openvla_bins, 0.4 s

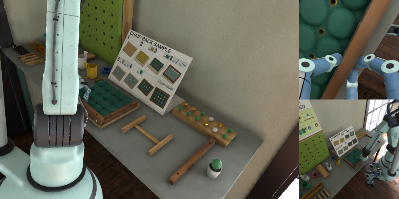R -308 16 982, 11 77 63, -72 50 -48, 18, tips 0 -21 146, 13 10 144, -7 11 144. Base. Camera 678, 12 -80 -59

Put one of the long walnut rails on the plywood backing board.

126 131 127 123 128 130 5 128 128 128 128 128 128 128 128 128 128 128 128
